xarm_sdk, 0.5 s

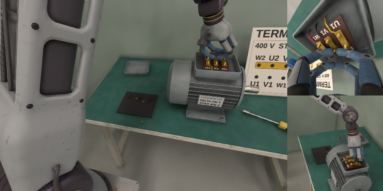R 851 -338 231, 17 -34 -92, 53 82 -21, 5, tips 19 -10 130, 18 11 131, -18 6 129, -18 -6 129. Base. Camera 275 -215 535, 70 23 -68, 25 -96 -7
arm.set_servo_cartesian([851.3, -338.1, 230.6, -167.3, 18.5, 151.6])
arm.set_gripper_position(34)
arm.move_thumb(18.9, -10.3, 130.1)
arm.move_index(18.4, 10.8, 130.6)
arm.move_middle(-18.4, 6.2, 129.2)
arm.move_ring(-18.4, -6.2, 129.4)
base.move(0.0, 0.0, 0.0)

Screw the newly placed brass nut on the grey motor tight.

arm.set_servo_cartesian([846.7, -342.1, 230.6, -167.4, 18.5, 135.6])
arm.set_gripper_position(0)
arm.move_thumb(18.9, -7.5, 128.0)
arm.move_index(18.4, 4.7, 128.3)
arm.move_middle(-18.4, 3.0, 127.3)
arm.move_ring(-18.4, -3.0, 127.2)
base.move(0.1, 0.0, 0.0)
